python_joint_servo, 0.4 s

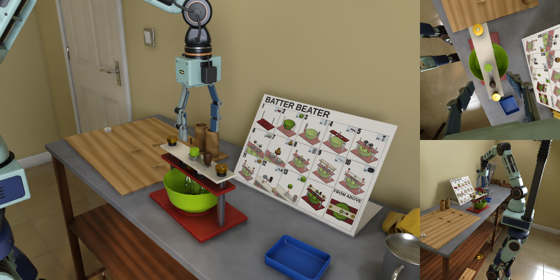R joints 14 29 -27 89 15 65 51, 469 -288 253, 0 0 -100, 100 -10 0, 88. Torso joints 435. Base. Camera -57 -881 559, 63 67 -39, 72 -69 0
arm.servo_j([0.241, 0.514, -0.477, 1.546, 0.254, 1.142, 0.895])
arm.gripper.move(0.088)
torso.move(0.435)
base.move(0.000, 0.000, 0.000)

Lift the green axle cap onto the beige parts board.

arm.servo_j([0.244, 0.514, -0.477, 1.546, 0.255, 1.143, 0.892])
base.move(0.009, 0.024, -0.008)
